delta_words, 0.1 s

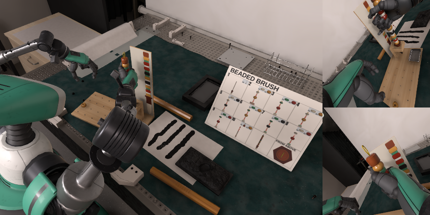R -186 614 798, -66 27 70, 70 -8 70, 0, tips 52 84 80, 21 46 75, 6 39 65, -9 33 63, -28 89 109. L -344 674 844, 0 100 0, -93 0 -36, 56, tips 15 -11 124, 24 -82 125, 6 -82 125, -10 -40 66, -21 -39 59. Base. Camera 1706, 0 72 70, 100 1 0

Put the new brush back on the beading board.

R down 2 away 1 tipaway 0t498502497i500500499m499501498r500502497l500500500 L right 0 close 1t500500500m500500500r499500499l500500500 B500500500
